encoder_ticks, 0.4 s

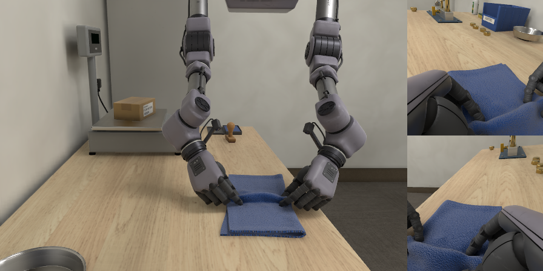R joints 30 -4 37 49 -42 -20, 568 -69 14, -14 63 -77, 99 11 -8, 10, tips 17 28 125, 22 61 126, 5 44 74, -11 40 66, -27 37 59. L joints 28 -7 40 45 -41 -17, 565 51 14, -13 -63 -77, -99 9 9, 8, tips 17 -28 125, 21 -58 126, 5 -43 75, -11 -40 66, -27 -37 60. Torso joints 718. Base. Camera 1278 -88 367, -96 -8 -27, -9 100 2
2385,1997,2470,2603,1569,1817,10,17,28,125,22,61,126,5,44,74,-11,40,66,-27,37,59,2365,1974,2499,2560,1584,1859,8,17,-28,125,21,-58,126,5,-43,75,-11,-40,66,-27,-37,60,718,0,0,2048

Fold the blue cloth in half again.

2379,1996,2474,2601,1571,1817,5,15,28,124,21,52,126,5,44,74,-11,40,66,-27,38,59,2363,1972,2493,2563,1590,1853,4,15,-28,124,20,-50,125,5,-44,74,-11,-40,67,-27,-38,60,717,0,0,2048
